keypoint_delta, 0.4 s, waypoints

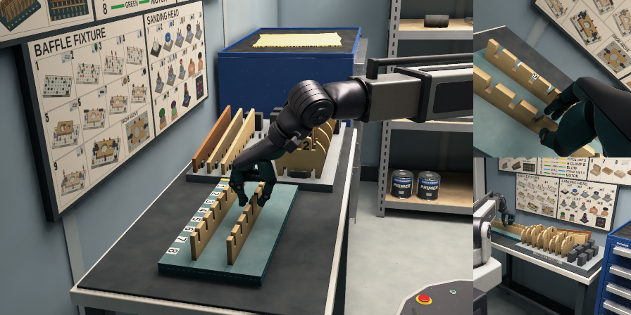R 15 446 917, -1 100 -1, -95 0 30, 21, tips 15 29 122, 23 66 123, 7 65 123, -9 31 78, -18 33 70. Base. Camera 518, -1 36 93, 100 4 0

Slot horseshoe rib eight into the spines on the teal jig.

R501404500495501501503501498t500500500i500500500m500500500r499500499l500500501
